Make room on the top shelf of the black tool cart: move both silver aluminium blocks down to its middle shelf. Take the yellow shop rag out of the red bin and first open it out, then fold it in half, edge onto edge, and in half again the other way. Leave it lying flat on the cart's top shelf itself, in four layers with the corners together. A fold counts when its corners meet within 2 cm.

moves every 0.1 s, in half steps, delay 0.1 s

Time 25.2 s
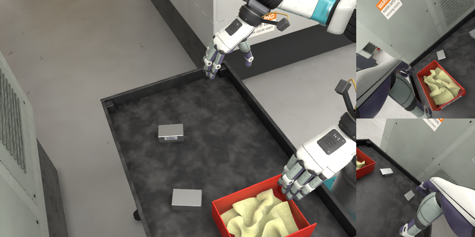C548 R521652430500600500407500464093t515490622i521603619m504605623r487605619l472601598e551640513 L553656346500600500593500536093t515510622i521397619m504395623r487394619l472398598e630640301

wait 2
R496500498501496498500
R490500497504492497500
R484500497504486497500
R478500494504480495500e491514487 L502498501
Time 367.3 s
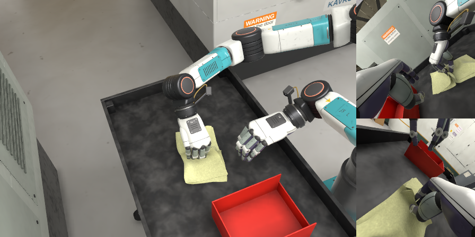C548 R500712404500600499538500407001t516539621i521558622m503552624r487550619l472552607e543672482 L530686387460591486586542530033t515477622i521429623m504429623r487428620l473427608e598629326

R500490500
R502480501
R502466501
R502454501
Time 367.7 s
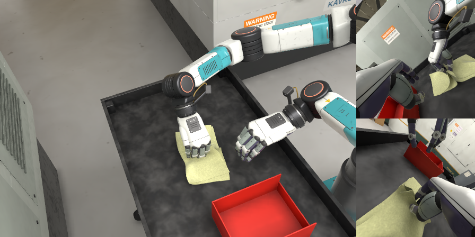C548 R500709404500600500538500408000t516540621i521558622m503553624r487549619l472552607e542671482 L530687386461591486586542530033t515477622i521429623m504429623r487428620l473427608e598629326

R500448500
R499450497
R502452496
R503450495
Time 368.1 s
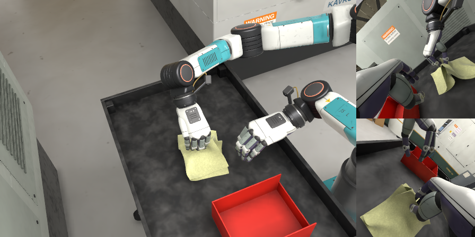C548 R500698403500600500538500407000t516540621i521558622m503553624r487549619l472552607e541666481 L530687387460591486586542530033t515477622i521429623m504429623r487428620l473427608e598629326

R503448495
R502446492
R501448489e495468487
R502450487e497468488
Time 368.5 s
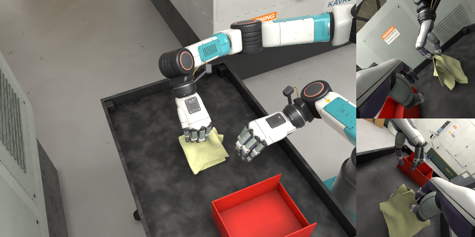C548 R500687402500600500538500407000t516540621i521558622m503553624r487549619l472552607e540660478 L530687387460591486586542530033t515477622i521429623m504429623r487428620l473427608e598629326

R503460490
R504472493
R502486496
hold
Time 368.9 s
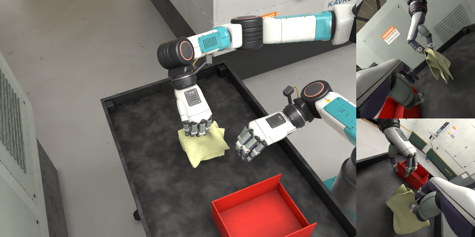C548 R500679400500600500538500407000t516540621i521558622m503553624r487549620l472552607e540656476 L530687387460591486586542530033t515477622i521429623m504429623r487428620l473427608e598629326

hold
hold
hold
hold
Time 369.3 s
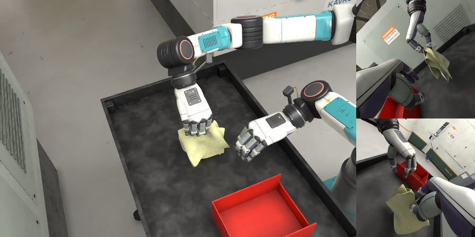C548 R500679400500600500538500407000t516540621i521558622m503553624r487549620l472552607e540656476 L530687387460591486586542530033t515477622i521429623m504429623r487428620l473427608e598629326

hold
hold
hold
hold
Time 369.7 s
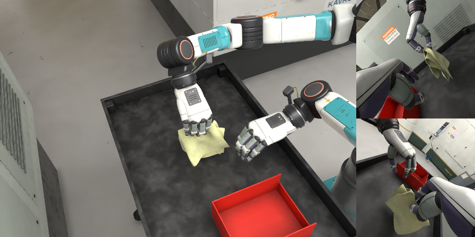C548 R500679400500600500538500407000t516540621i521558622m503553624r487549620l472552607e540656476 L530687387460591486586542530033t515477622i521429623m504429623r487428620l473427608e598629326

hold
hold
hold
hold
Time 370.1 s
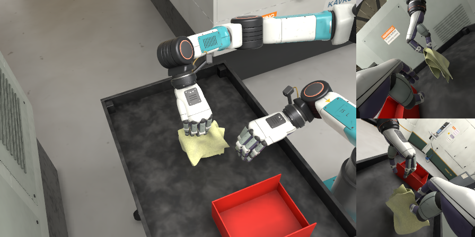C548 R500679400500600500538500407000t516540621i521558622m503553624r487549620l472552607e540656476 L530687387460591486586542530033t515477622i521429623m504429623r487428620l473427608e598629326

hold
hold
hold
hold
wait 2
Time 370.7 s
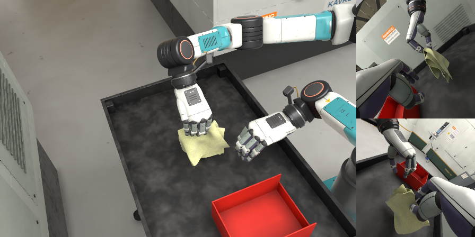C548 R500679400500600500538500407000t516540621i521558622m503553624r487549620l472552607e540656476 L530687387460591486586542530033t515477622i521429623m504429623r487428620l473427608e598629326

hold
R500504504496500500500
R499512511491500500500
R500522518487500500500
R500526522483500498500
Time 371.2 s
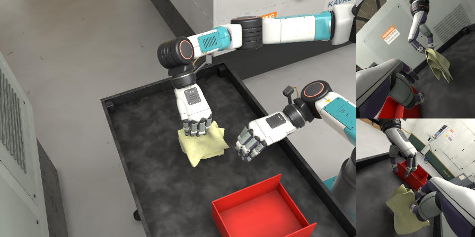C548 R500682402500600494538494408000t516540621i521558622m503553624r487549620l472552607e541660480 L530687387460591486586542530033t515477622i521429623m504429623r487428620l473427608e598629326

R501528530480500499500
R500530536480500499500
R499530542482500500500
R499528544483500498500
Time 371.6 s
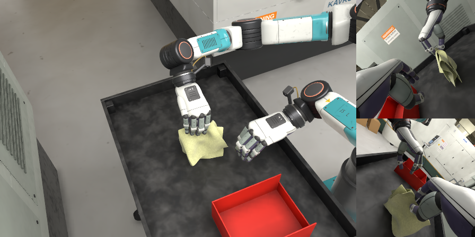C548 R500688409500598480538481409000t516540621i521558622m503553624r487549620l472552607e544668491 L530687387461591486586542530033t515477622i521429623m504429623r487428620l473427608e598629326

R499528544483500498500
R499532544485500499500
R499534544485500499500e522524542
R499536542485500499500e523522540
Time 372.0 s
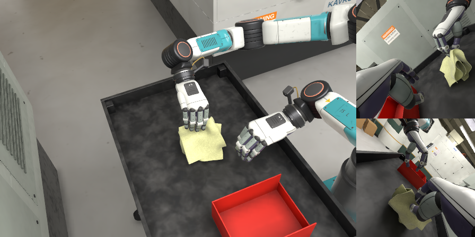C548 R499695418501595468538470413000t516540621i521558622m503553624r487549620l472552607e548675501 L530687387461591486586542530033t515477622i521429623m504429623r487428620l473427608e598629326

R500534540485500499500
R500532540487500498500
R499528538489500499500
R500526536489500499500
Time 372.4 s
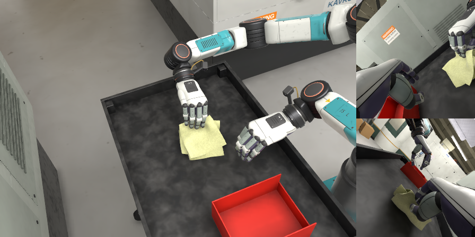C548 R499702426502591458538460416000t516540621i521558622m503553624r487549620l472552607e553680508 L530687387461591486586542530033t515477622i521429623m504429623r487428620l473427608e598629326

R499524535489500499500
R499522535491500500500
R499518529493500501500
R500516522494500499500
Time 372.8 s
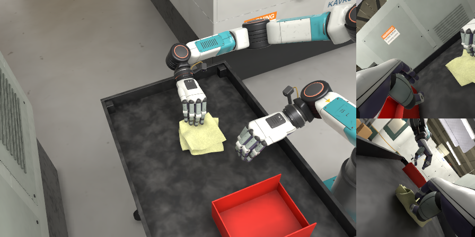C548 R499707433501587451537454419000t516540621i521558622m503553624r487550620l472552607e556683511 L530687387460591486586542530033t515477622i521429623m504429623r487428620l473427608e598629326

R500508513
hold
hold
hold
hold
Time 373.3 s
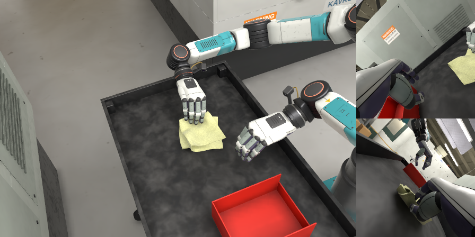C548 R499708435502587450537453420000t516540621i521558622m503553624r487550620l472552607e557684512 L530687387460591486586542530033t515477622i521429623m504429623r487428620l473427608e598629326

hold
R503500499
hold
R503498499
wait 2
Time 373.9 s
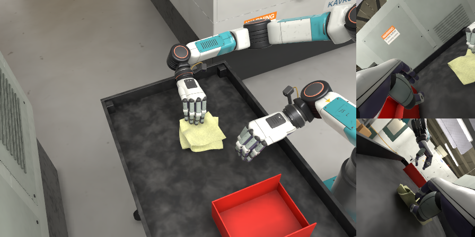C548 R499708435502587450537453420000t516540621i521558622m503553624r487550620l472552607e557684512 L530687387460591486586542530033t515477622i521429623m504429623r487428620l473427608e598629326

hold
Rt502517492i500491498m501492496r500502500l500502500
Rt500504497i500501500m501503498r500507500l499509501
Rt499488501i500511501m501512500r499519501l499518502
Rt499482501i500514501m501515499r500520500l500519501
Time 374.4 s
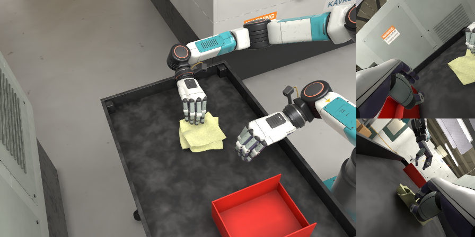C548 R499708435502587450537453420005t516539620i521561622m504558624r487558620l471560608e557684512 L530687387460591486586542530033t515477622i521429623m504429623r487428620l473427608e598629326

Rt499481502i500514501m500512499
Rt500489501i500506500m500510499r501508499l501508499
Rt500496501
Rm500503500l501502500
